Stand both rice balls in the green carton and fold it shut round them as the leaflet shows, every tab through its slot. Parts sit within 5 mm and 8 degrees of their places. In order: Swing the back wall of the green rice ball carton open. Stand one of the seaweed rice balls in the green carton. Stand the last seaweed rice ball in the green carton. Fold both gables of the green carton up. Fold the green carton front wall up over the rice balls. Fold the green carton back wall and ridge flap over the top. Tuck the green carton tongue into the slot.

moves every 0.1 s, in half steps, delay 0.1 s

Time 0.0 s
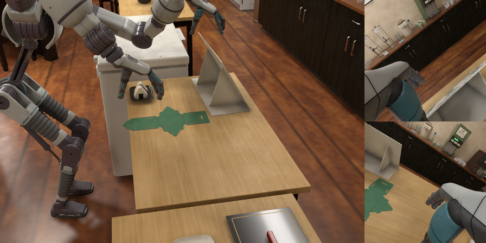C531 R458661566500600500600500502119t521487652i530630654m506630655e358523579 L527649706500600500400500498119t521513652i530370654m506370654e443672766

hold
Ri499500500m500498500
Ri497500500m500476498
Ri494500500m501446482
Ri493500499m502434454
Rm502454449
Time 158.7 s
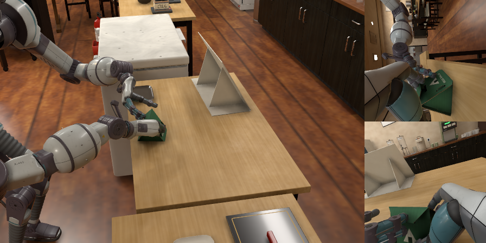C531 R463716588503567574600500496047t522513653i522603654m509556579e353679467 L458706613579550465534512593119t521514652i530371654m506369655e348708730

L503508501499498503500m500501500
L502514504498498505500
L502514504498498505500m500502500
L503512501500500504500
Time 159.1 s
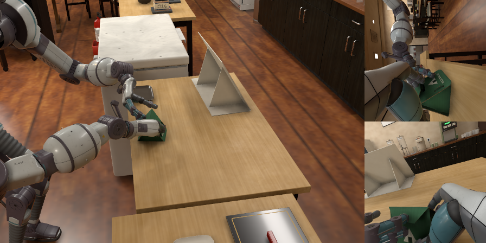C531 R463716588503567574600500496047t522513653i522603654m509556579e353679467 L458708613578552465533514593119t521514652i530371654m505369654e347709730

L504510500501500506500
L505510502502500508500m501502500
L505508504501500511500
L505506504502498512500m501502500
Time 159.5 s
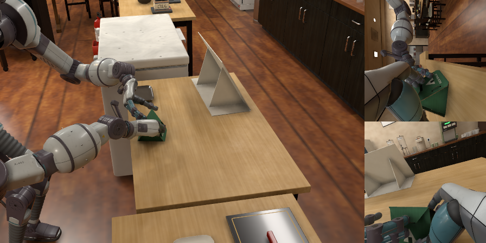C531 R463716588503567574600500496047t522513653i522603654m509556579e353679467 L458709614575555465532515593119t521514652i530371654m505369654e348708730

L505504502502498512500
L506504499501500511500m501503501
L507504501501500511500
L507504501503498510500m501504501
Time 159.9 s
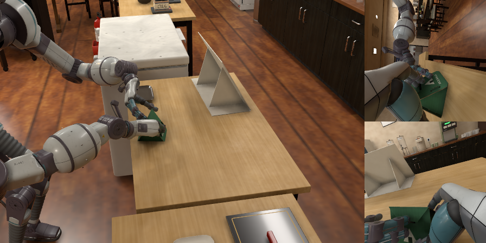C531 R463716588503567574600500496046t522513653i522603654m509556579e353679467 L459710614570562464531519593119t521514652i530371654m506368654e352707730

L507506501504498507500
L506506499m500505501
hold
Lm500505502
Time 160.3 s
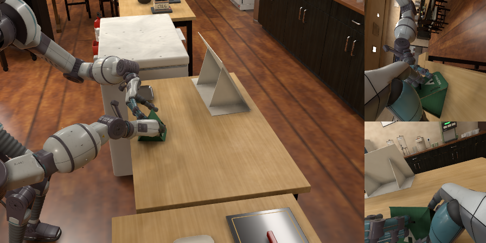C531 R462716588503567574600500496046t522513653i522603654m509556579e353679467 L459710614568564464531519593119t521514652i530371654m506369654e353707729

L504504500
L498500501m500505502
Rt498507499i501492499 L492498502m500505501
Rt499502500i500497500 L485492506
Rt500500501i500500501 L478486514m500501500
Rt500500501i500501501 L474476525m500497499e481490524
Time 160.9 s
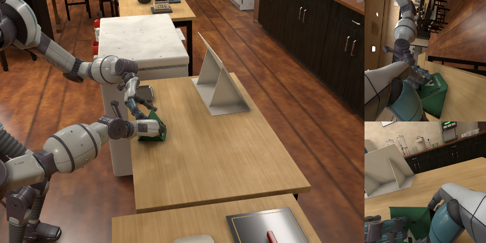C531 R463716588503567574600500496047t522512653i522603653m509556579e353679467 L457709615568565465530518594119t521514652i530371654m506373655e352706731

Rt499500500i500501501 L475466535
Rt499499500 L478454554m500497499
Rt499497499i500502500 L481444573
Rt499493499i499507500m500499504 L487442583
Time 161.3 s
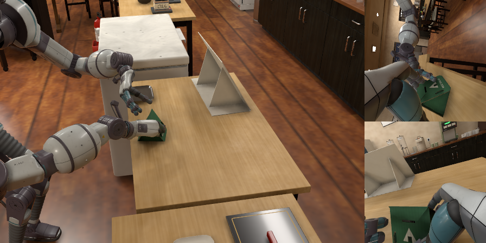C531 R463716588503567574600500496050t522510654i522606655m509556579e353679467 L451701624568565466530518594119t521514652i530370654m506370654e346699742

R500500500t499488499i499512500m500498509 L492444581
R499490489i500511500m500499509 L495454568
R500478478t500494500i500505500m500500508 L496466549
R498466465m500500506 L497482524
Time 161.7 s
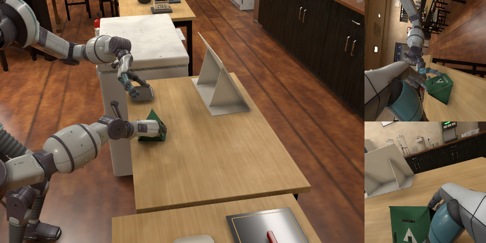C531 R462715588503567574600500496066t521500653i521617655m509554587e353678467 L449690639568565466530518594119t521514652i530370654m506370654e342690751

R496460457 L499496507
R498450452
R498442456
R500432462e493448470
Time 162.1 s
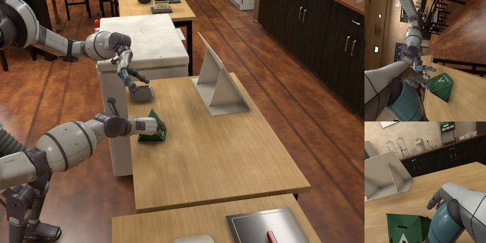C531 R462707579503567574600500496068t521498653i521618655m509554593e350672460 L449688642568565466530518594119t521514652i530370654m506370654e341687753

R501430468
R501442477
R500462487
R501484493
